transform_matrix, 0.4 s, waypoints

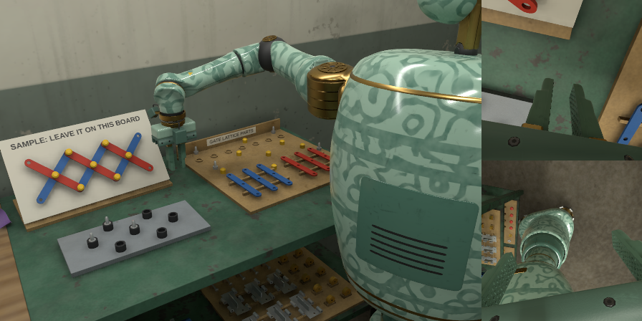R 344 -201 332, 0 0 -100, 0 -100 0, 110. L 25 667 86, -1 0 -100, 93 -38 -1, 20. Base. Camera -804 -140 628, 74 53 -42, 57 -82 -3
right matrix: 1.000 0.000 -0.001 0.344 0.000 -1.000 -0.001 -0.201 -0.001 0.001 -1.000 0.332; gripper: 0.110
left matrix: 0.375 0.927 -0.006 0.025 0.927 -0.375 0.002 0.667 0.000 -0.006 -1.000 0.086; gripper: 0.020
base: 0.000 0.000 0.000

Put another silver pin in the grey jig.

right matrix: 1.000 0.000 -0.001 0.344 0.000 -1.000 0.000 -0.201 -0.001 0.000 -1.000 0.332
left matrix: 0.376 0.927 -0.002 0.172 0.927 -0.376 -0.002 0.661 -0.003 -0.001 -1.000 0.073
